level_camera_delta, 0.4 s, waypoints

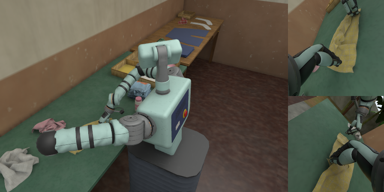R -232 969 944, 0 100 0, -74 0 -67, 0, tips 13 32 105, 18 42 106, 4 43 107. L -397 969 801, 0 100 0, 12 0 -99, 0, tips 11 -41 104, 18 -38 104, 3 -38 106. Base. Camera 1016, 1 60 80, 100 -2 0

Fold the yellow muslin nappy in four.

R507480504500500500501t504533483i497479489m501487492 L503479497499500499500t503489495i498505498m501501498 B500500500
